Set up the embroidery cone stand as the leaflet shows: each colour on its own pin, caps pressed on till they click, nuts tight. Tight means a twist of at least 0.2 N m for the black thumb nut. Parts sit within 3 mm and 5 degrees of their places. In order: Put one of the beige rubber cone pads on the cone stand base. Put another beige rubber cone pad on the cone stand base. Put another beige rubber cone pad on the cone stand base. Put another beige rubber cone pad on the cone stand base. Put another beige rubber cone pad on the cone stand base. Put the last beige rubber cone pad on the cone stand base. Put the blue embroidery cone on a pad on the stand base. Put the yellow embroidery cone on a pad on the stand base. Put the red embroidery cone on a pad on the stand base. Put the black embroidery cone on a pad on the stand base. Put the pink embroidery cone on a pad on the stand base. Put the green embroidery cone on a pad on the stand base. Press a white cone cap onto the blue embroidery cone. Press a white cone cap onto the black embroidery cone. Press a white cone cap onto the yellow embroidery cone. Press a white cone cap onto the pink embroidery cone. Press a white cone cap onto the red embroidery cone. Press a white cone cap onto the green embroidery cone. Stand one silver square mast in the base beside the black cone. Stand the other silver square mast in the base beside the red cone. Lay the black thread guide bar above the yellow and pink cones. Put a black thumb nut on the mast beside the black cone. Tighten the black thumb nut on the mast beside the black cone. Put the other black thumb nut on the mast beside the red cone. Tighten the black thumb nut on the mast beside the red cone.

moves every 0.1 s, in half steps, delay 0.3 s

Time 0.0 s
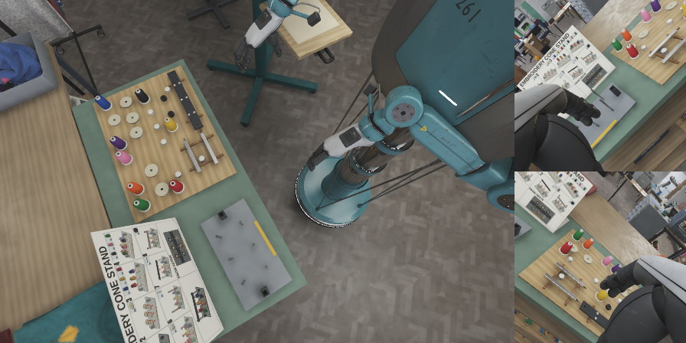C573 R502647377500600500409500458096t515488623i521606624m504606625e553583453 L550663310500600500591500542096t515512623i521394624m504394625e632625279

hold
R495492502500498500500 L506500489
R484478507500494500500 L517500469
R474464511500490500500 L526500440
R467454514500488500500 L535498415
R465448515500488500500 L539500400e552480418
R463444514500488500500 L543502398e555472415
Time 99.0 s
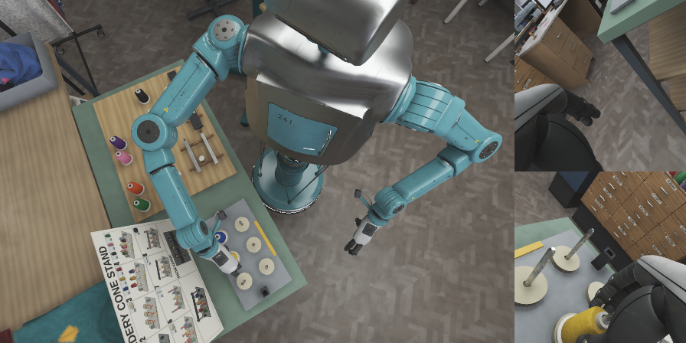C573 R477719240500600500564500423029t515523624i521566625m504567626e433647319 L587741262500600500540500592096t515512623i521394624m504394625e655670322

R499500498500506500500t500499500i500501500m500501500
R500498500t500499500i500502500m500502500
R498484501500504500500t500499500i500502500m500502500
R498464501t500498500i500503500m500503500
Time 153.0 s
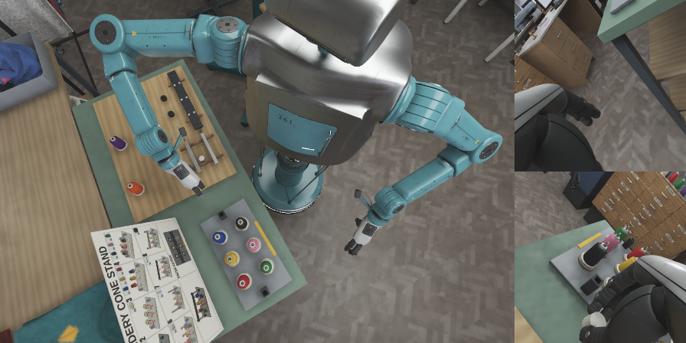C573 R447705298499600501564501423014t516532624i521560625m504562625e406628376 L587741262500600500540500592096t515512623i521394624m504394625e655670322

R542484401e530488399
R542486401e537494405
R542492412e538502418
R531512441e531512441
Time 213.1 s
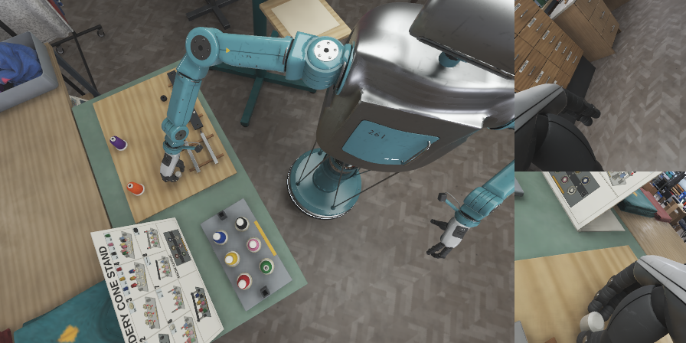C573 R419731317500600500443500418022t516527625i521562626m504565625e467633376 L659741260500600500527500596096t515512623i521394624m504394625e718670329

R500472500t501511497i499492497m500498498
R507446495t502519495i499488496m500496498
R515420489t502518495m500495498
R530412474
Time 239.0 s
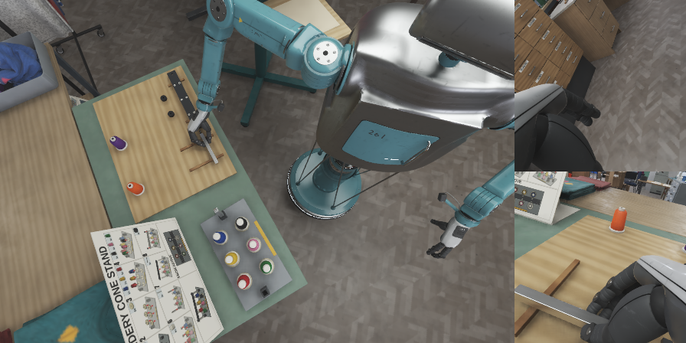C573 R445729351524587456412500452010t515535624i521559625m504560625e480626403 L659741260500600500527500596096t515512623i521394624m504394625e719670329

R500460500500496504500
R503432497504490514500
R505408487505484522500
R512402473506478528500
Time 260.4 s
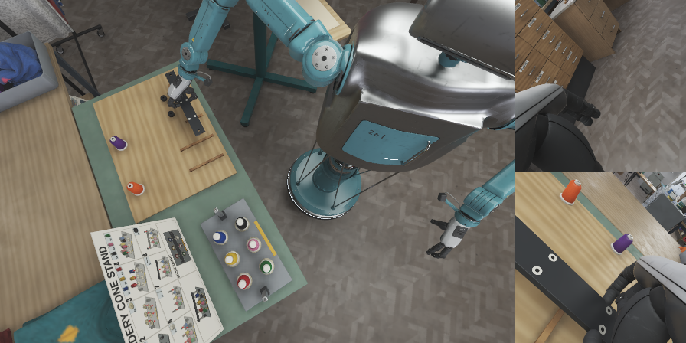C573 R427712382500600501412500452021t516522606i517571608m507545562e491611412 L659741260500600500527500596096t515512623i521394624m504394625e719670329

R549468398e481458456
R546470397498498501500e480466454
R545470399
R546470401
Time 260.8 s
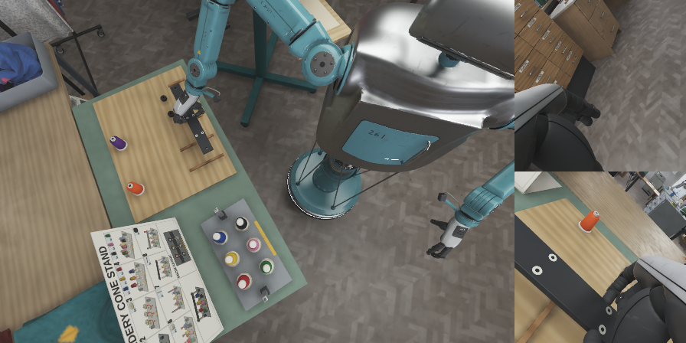C573 R437705361500600501413501452021t516522606i517571608m507545562e489600405 L659741260500600500527500596096t515512623i521394624m504394625e719670329

R544468402500498500500
R544470402
R544470400
R545472399499498498500
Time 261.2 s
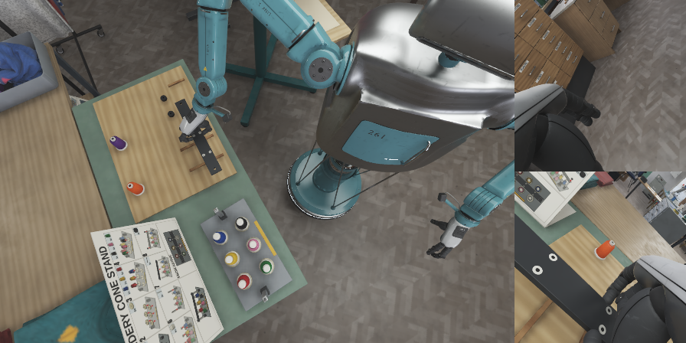C573 R447699340500600500413500451021t516522606i517571608m507545562e484594395 L659741260500600500527500596096t515512623i521394624m504394625e719670329

R546474397
R546472395498498501500
R546470395498498501500
R544470396
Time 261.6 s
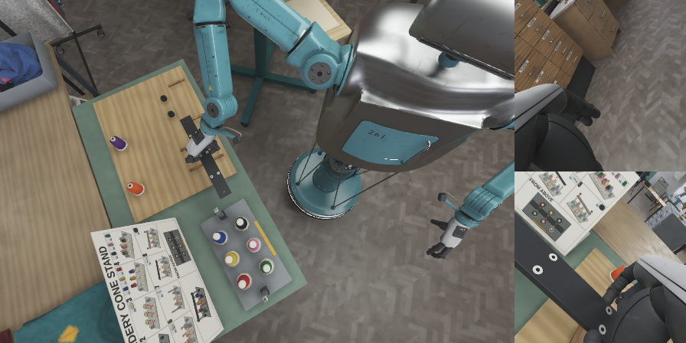C573 R456693319500600501413501450021t516522606i517571608m507545562e479594385 L659741260500600500527500596096t515512623i521394624m504394625e719670329

R540470397500498500500
R532476414
R525482432498500501500
R523486442
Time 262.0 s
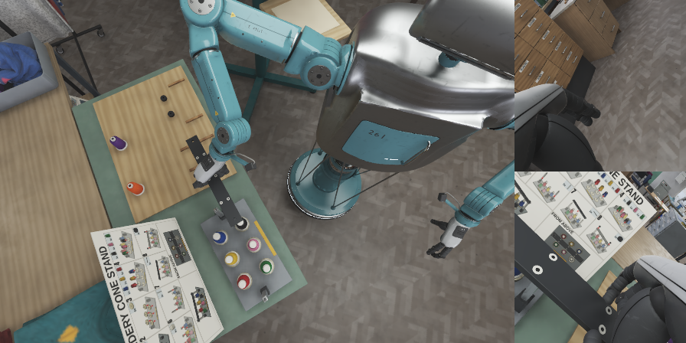C573 R466687297500600501414500449021t517522606i517571608m507545562e470608376 L659741260500600500527500596096t515512623i521394624m504394625e719670329

R529482431e517626410
R537476410500498500500e526592380
R543472394e532564364
R544472391e539538365
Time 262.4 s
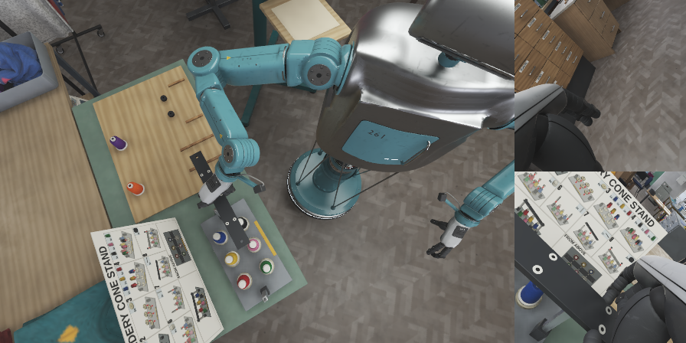C573 R471683282500600500414500449021t517522606i517571608m507545562e466642365 L659741260500600500527500596096t515512623i521394624m504394625e719670329

R543478394
R545488398499498503500
R537520416
R524558446498498501500
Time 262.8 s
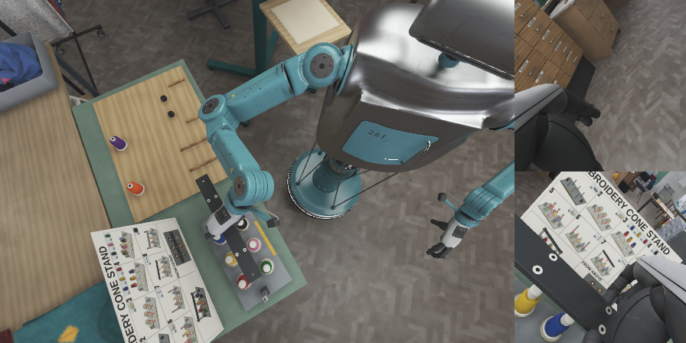C573 R480677260501600501414501448021t517522606i517571608m507545562e472657338 L659741260500600500527500596096t515512623i521394624m504394625e719670329

R509572476
R502560495
R498534501
R498514501
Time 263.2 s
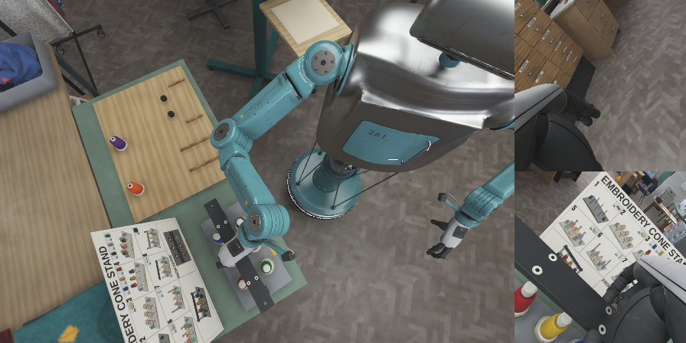C573 R486684245500600501415501447021t517522606i517571608m507545562e481660321 L659741260500600500527500596096t515512623i521394624m504394625e719670329

hold
hold
R501500502
R501504502502500504500
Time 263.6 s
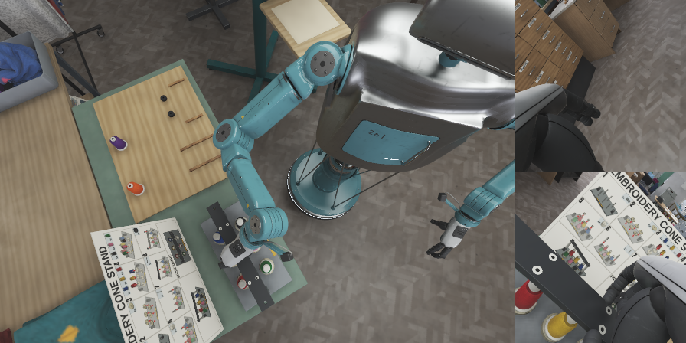C573 R486690244500600500415500447021t517522606i517571608m507545562e482664323 L659741260500600500527500596096t515512623i521394624m504394625e719670329

R500510500502500510500
R500512500
R500508500
R500504500
hold
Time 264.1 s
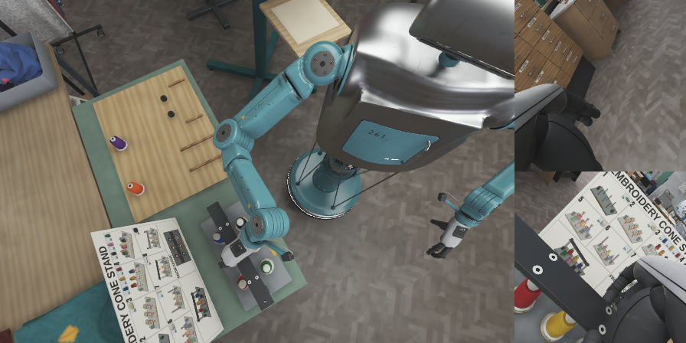C573 R486691245497600501415498447021t517522606i517571608m507545562e482664323 L659741260500600500527500596096t515512623i521394624m504394625e719670329

hold
hold
R500502500
R501506502
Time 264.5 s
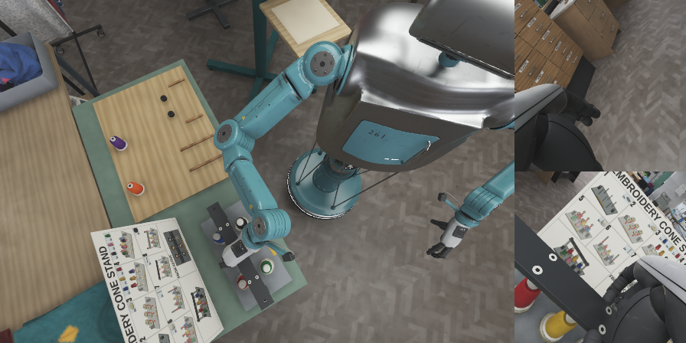C573 R486693245496600501415497447021t517522606i517571608m507545562e483665323 L659741260500600500527500596096t515512623i521394624m504394625e719670329

R501510502
R498510501
R498510501
R498510501
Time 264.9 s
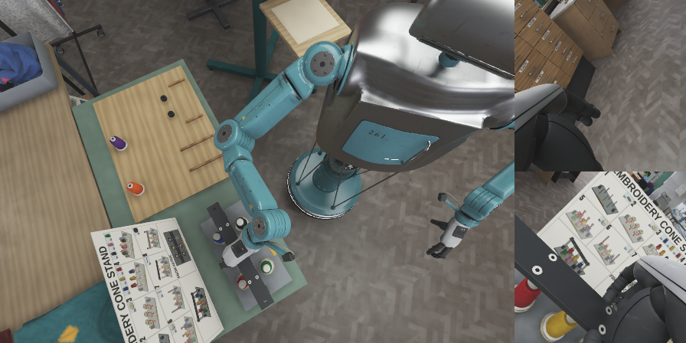C573 R486693245496600501415497447021t517522606i517571608m507545562e483665323 L659741260500600500527500596096t515512623i521394624m504394625e719670329

R500510500503500501500
R500510500
R500510500
R500510500
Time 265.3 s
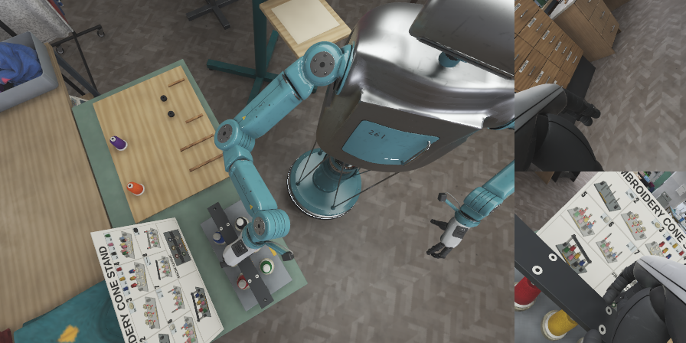C573 R486696245496600501415497447021t517522606i517571608m507545562e483666324 L659741260500600500527500596096t515512623i521394624m504394625e719670329

R500508500
hold
R500498500
hold
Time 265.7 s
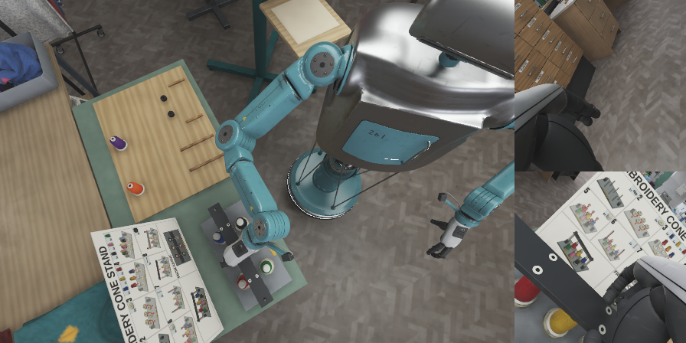C573 R486698245495600502415497447021t517522606i517571608m507545562e483667324 L659741260500600500527500596096t515512623i521394624m504394625e719670329

hold
hold
hold
R500500500
Rt501506499
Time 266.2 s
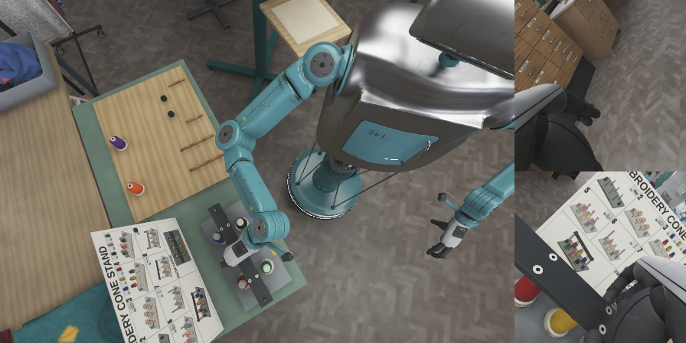C573 R486698245495600502415497447021t517522606i517571608m507545562e483667324 L659741260500600500527500596096t515512623i521394624m504394625e719670329

Rt501504502i500497504m500499504
Rt502496512i499508514m499499524
Rt500482517i500526516m498521552
Rt493470514i502531510m498555556
Rt499473507i504523503m499556538
Rt500483499i504507500
Rt502493498i503501500m500538509
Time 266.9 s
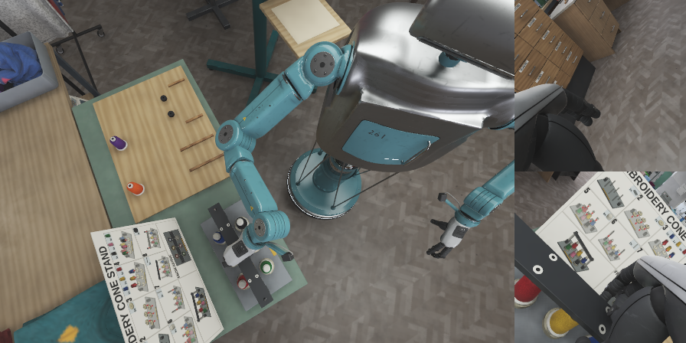C573 R486697245495600502415497447041t518512621i516589624m505547598e483667324 L659741260500600500527500596096t515512623i521394624m504394625e719670329

Ri502501500m500517499
Rm500508499
hold
hold
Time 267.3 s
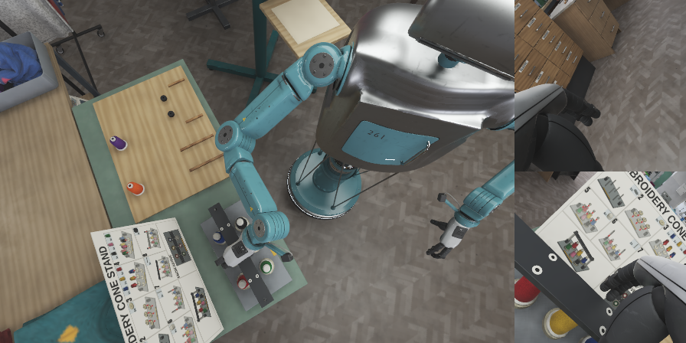C573 R485698244495600503415497447096t516489623i520604625m505602626e483667324 L659741260500600500527500596096t515512623i521394624m504394625e719670329

hold
hold
hold
hold
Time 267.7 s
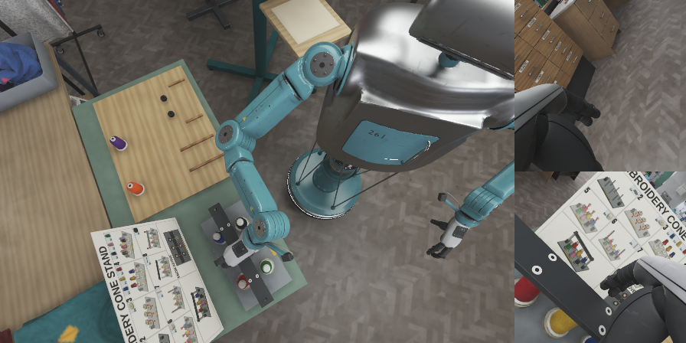C573 R486698245495600502415497447096t515488623i521605624m504607625e483667324 L659741260500600500527500596096t515512623i521394624m504394625e719670329

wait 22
R500488500t500508501i500496501m500497500
R500472500t500514501i500490501m500491500
R500454500t500517501i500486500m500487500
R500446500t500515501i500488500m500487501
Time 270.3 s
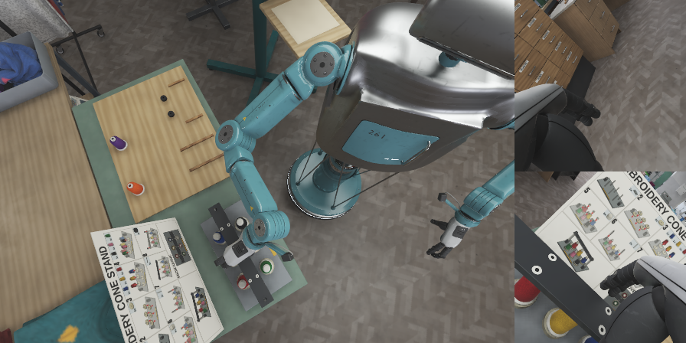C573 R486698245495600502415497447096t515488623i521605624m504607625e483667324 L659741260500600500527500596096t515512623i521394624m504394625e719670329

R501452502t500507501i500489500m500487501
R503466501t500506500i500494500m500488500
R502484499i500495500m500495500
Rt500499500i501500500
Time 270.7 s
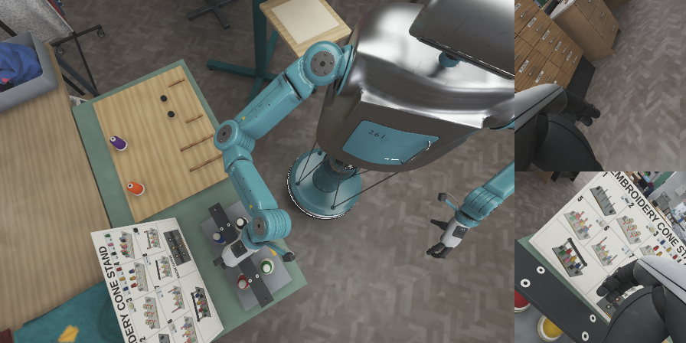C573 R486691245495600502415497447077t515503624i521593625m505596625e483664322 L659741260500600500527500596096t515512623i521394624m504394625e719670329

Rt500503500i500496500m500499500
Rt500501500i500498500m500497500
Rt500504500i500497500m500498500
Rt499500500i500499500m500499500 B501496500
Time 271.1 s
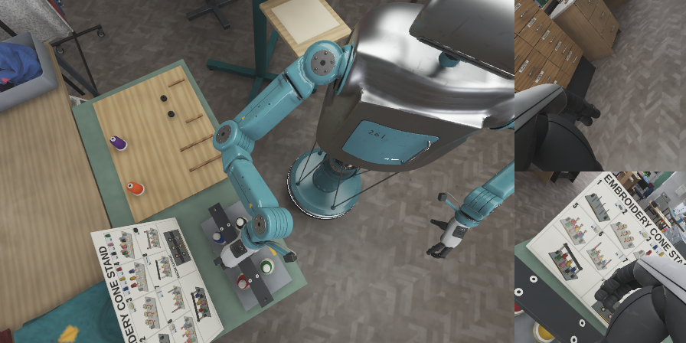C573 R486685245495600502415497447059t516510624i521585625m505585625e483662321 L659741260500600500527500596096t515512623i521394624m504394625e719670329

Ri500501500 B503492500
Rt500499500i500501500 B503493500
hold
R503498501
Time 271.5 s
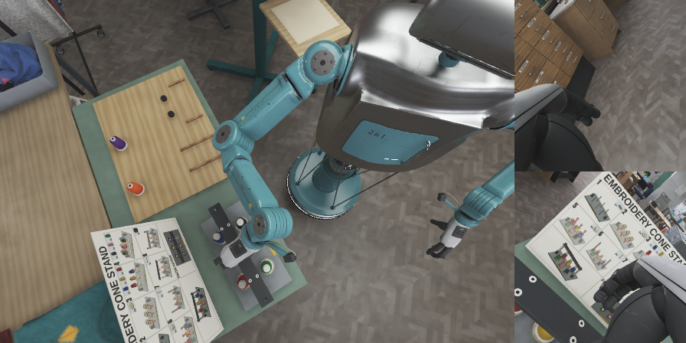C573 R486685245495600502415497447055t515512624i521582625m505583626e482662321 L659741260500600500527500596096t515512623i521394624m504394625e718670329

hold
hold
hold
hold
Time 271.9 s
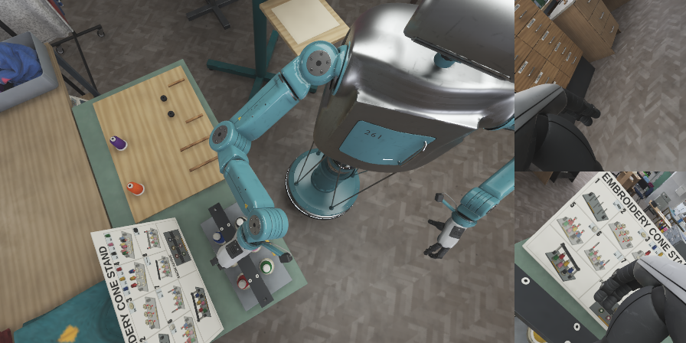C573 R484685245495600502415497447057t515511624i521583625m505583626e480662320 L657741260500600500527500596096t515512623i521394624m504394625e716670329

hold
hold
R498498501i500499500m499499500
R499482503500502500500t500505500i500495500m499495500
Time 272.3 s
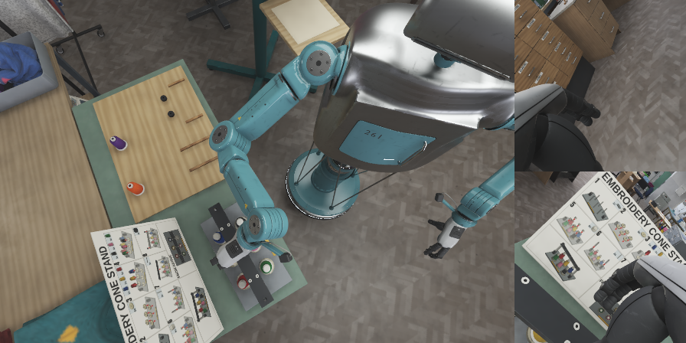C573 R484685245495600502415497447057t515511624i521583625m505583626e480662321 L657741260500600500527500596096t515512623i521394624m504394625e716670329

R494466511500504500500m500495500
R475478542500508500500i500495500m500495500
R451500574500510500500i500499500m500499500
R442514591499512498500t500506499i500496499m500497499
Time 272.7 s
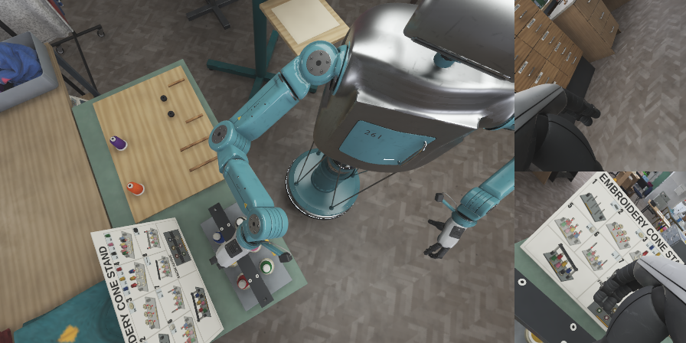C573 R483684245495600502415497448055t515512625i521581625m504582626e480662320 L657741260500600500527500596096t515512623i521394624m504394625e716670329

R444516592499512498500t500501500i500499500m500499500
R446516591500512500500t500505500i500496500m500497500
R447518593500514500500t500498500i500501500m500500501e464462607
R448518595499514498500t500499500i500501500m500501500
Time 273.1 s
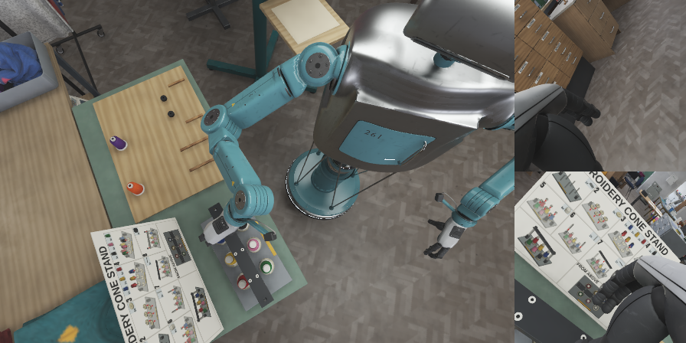C573 R474682261496600502411497455043t515518624i521576625m504577625e474661332 L657741260500600500527500596096t515512623i521394624m504394625e716670329

R450518594501512497500m500501500
R454516585502510499500
R460514572500510500500
R464514568500510500500e498316545
